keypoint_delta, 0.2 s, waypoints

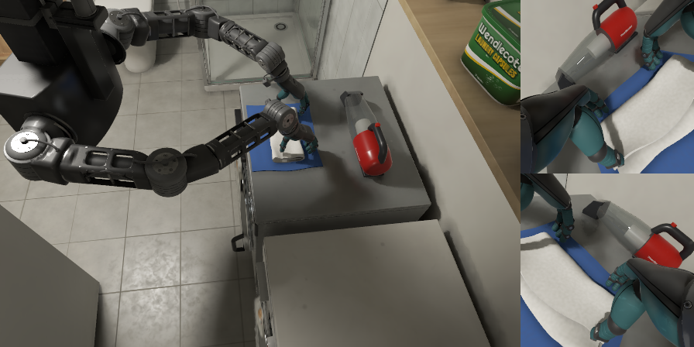R 130 983 737, -14 99 -1, 95 14 29, 76, tips 15 1 124, 21 93 125, 4 91 125, -13 92 122. L 117 983 909, -13 99 -2, -98 -13 13, 76, tips 15 -1 124, 21 -92 125, 4 -92 125, -13 -91 122. Base. Camera 1873, 1 84 54, 100 -1 0

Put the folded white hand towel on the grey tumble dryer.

R502498497504501501495499498t500500500i500499500m500500500r500501500 L501498503497500502506500501t500500500i500500500m500500500r500499500 B500500500
